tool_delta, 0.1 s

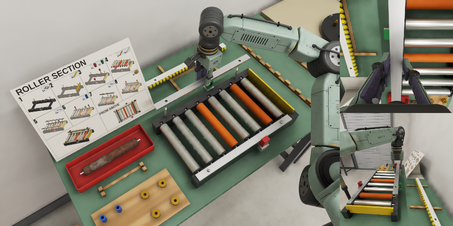R 109 795 665, 0 100 1, 55 1 -83, 24. Base. Camera 1815, -1 84 55, 100 2 0

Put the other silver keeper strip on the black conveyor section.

R496502508499499500487 B500500500
